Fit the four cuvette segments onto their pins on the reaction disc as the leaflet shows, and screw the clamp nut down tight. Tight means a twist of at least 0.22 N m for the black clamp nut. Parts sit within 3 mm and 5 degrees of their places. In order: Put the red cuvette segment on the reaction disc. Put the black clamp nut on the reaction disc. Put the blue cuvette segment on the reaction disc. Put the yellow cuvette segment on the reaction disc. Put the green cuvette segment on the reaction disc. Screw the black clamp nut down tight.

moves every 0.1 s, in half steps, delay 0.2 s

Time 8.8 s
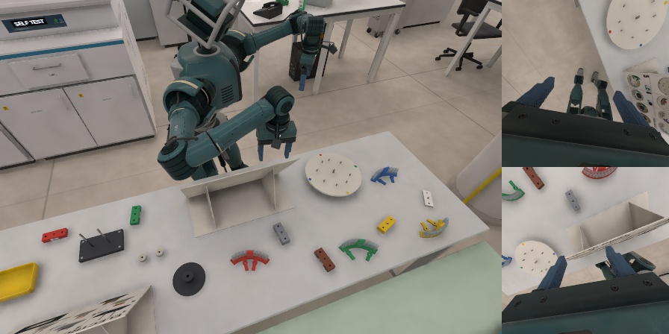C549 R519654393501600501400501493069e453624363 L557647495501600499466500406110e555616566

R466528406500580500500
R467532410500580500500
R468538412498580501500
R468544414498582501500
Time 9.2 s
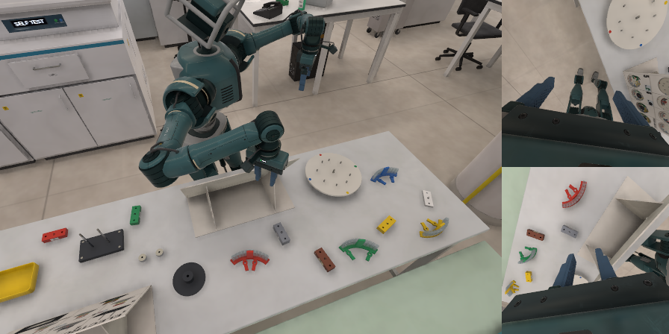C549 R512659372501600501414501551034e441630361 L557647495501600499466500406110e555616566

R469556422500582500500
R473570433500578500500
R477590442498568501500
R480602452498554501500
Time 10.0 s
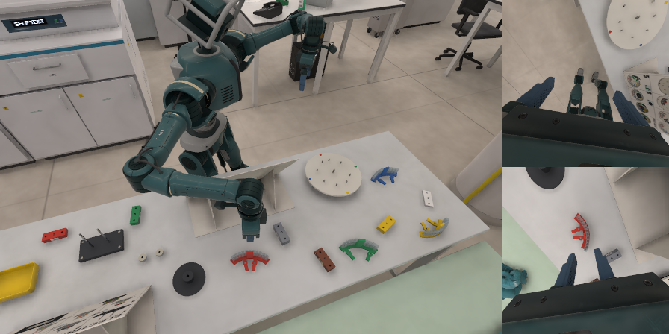C549 R501688343500600500497500600034e428637363 L557647495501600499466500406110e555616566

R501500502500500500500
hold
R500502500
R500522500
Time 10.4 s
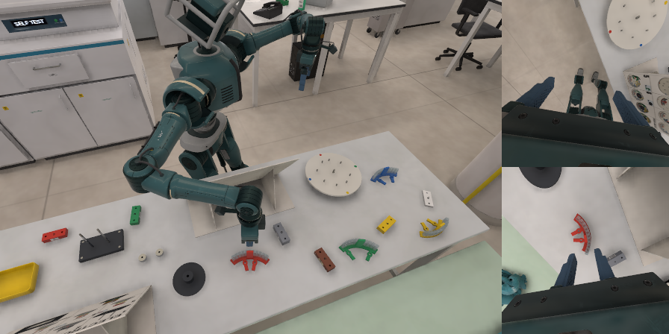C549 R501693342501600500498500600034e428637363 L557647495501600499466500406110e555616566

R499548498
R499574498
R500588500
R502580499
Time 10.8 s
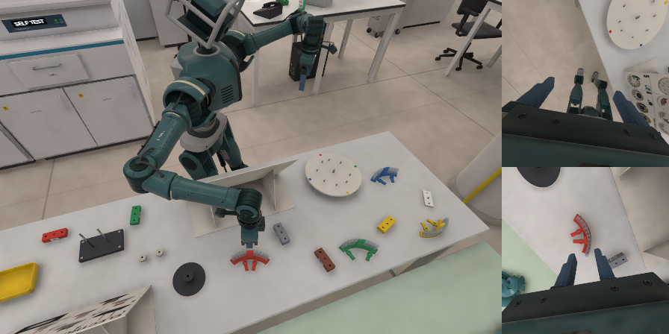C549 R501698342501600499498501600034e428638363 L557647495501600499466500406110e555616566

R506560498
R503532497
hold
hold
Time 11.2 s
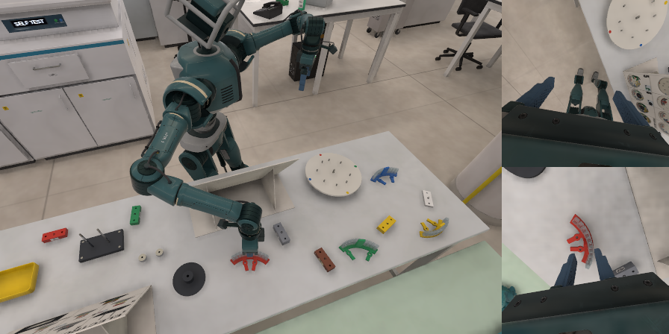C549 R501714342501600500498500600034e431640362 L557647495501600499466500406110e555616566

hold
R501514502
R502530506498502501500
R500536504
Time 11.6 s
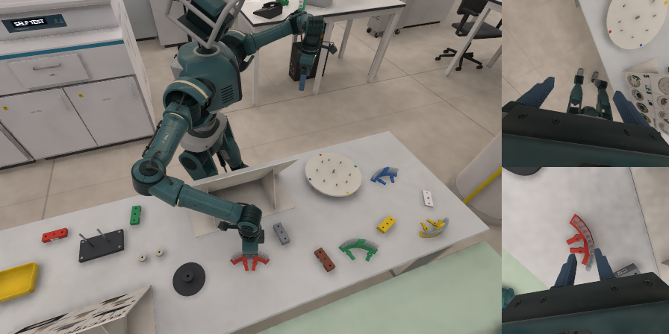C549 R501715342501600499498501600034e431640362 L557647495501600499466500406110e555616566

R501528502
R500516500
hold
hold
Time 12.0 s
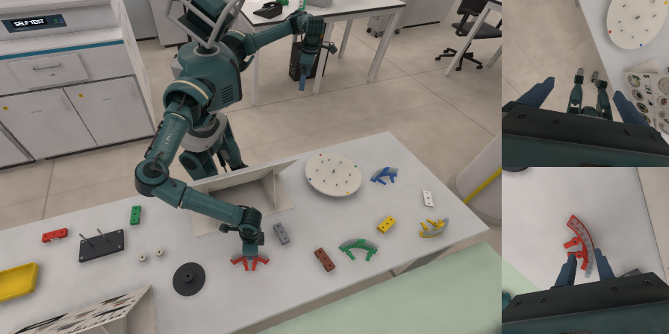C549 R502722343500600499499501600034e433641362 L557647495501600499466500406110e555616566

R500500500500500500466
hold
hold
hold
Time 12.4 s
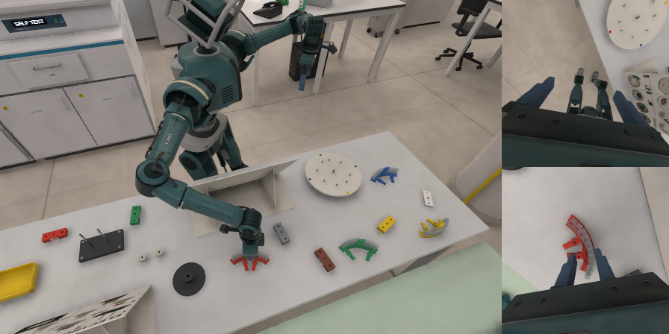C549 R502722343501600499499501600032e433641362 L557647495501600499466500406110e555616566

hold
hold
R501496502
R499474503
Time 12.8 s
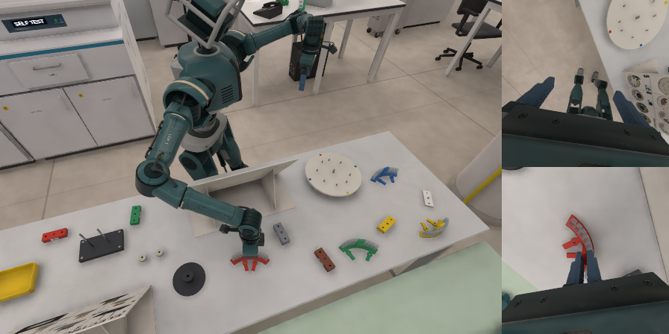C549 R502722343500600499499501600007e433641362 L557647495501600499466500406110e555616566

R499450503
R499434503
R500434504
R499458503
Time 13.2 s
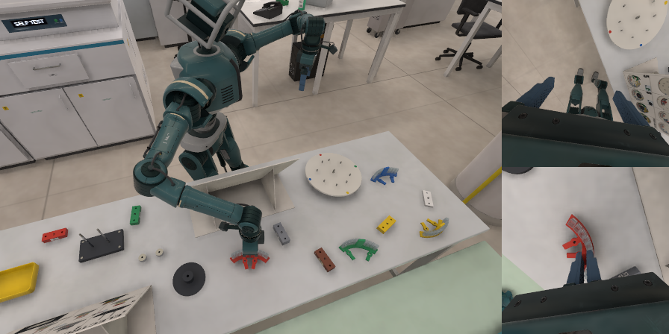C549 R502717343501600498499502600007e431640362 L557647495501600500466500406110e555616566

hold
R500500500
hold
R505500502
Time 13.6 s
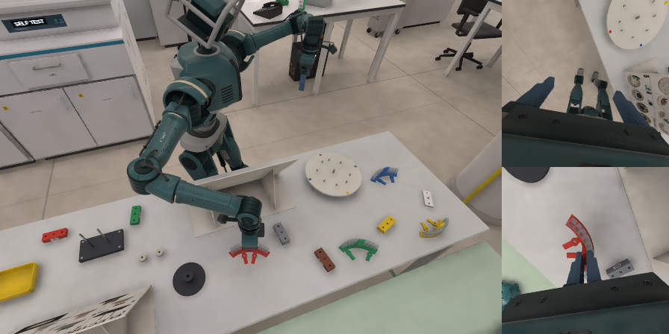C549 R501708343501600499499501600007e429639363 L557647495501600499466500406110e555616566

R529498511
R561496522
R591492533500496500500
R608490539500494500500
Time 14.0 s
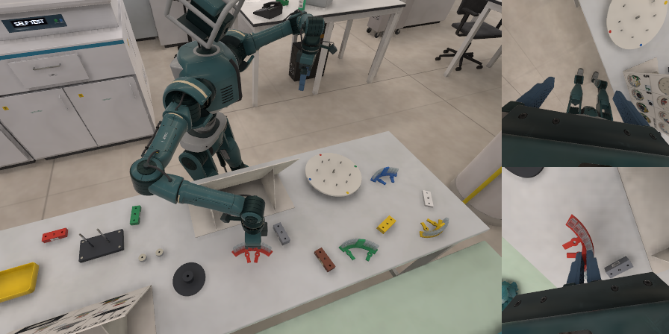C549 R505708345501600499499501600007e431639362 L557647495501600499466500406110e555616566

R618488542499494498500
R619488546499492498500
R615486552499490498500
R609486560500490500500e603496524
